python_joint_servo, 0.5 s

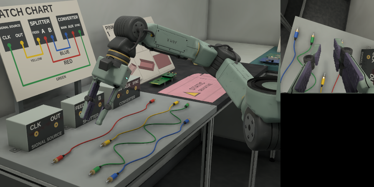R joints 66 100 -62 118 -64 77 -35, 659 75 137, 23 47 -85, 96 0 27, 27. Torso joints 570. Camera 233 886 489, 33 -89 -31, -94 -35 0
arm.servo_j([1.153, 1.737, -1.085, 2.060, -1.125, 1.352, -0.619])
arm.gripper.move(0.027)
torso.move(0.570)

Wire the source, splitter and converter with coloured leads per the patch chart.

arm.servo_j([1.079, 1.732, -1.301, 1.982, -1.344, 1.229, -0.481])
